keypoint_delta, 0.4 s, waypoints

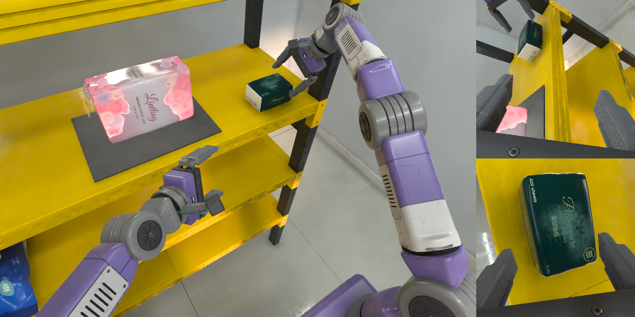R 162 478 742, -45 86 23, -48 -45 75, 94. L -37 469 367, 45 35 82, 11 89 -44, 94. Camera 1709, 3 75 66, 100 -4 0

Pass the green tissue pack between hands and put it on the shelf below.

R482533508499501501501501502 L500500500
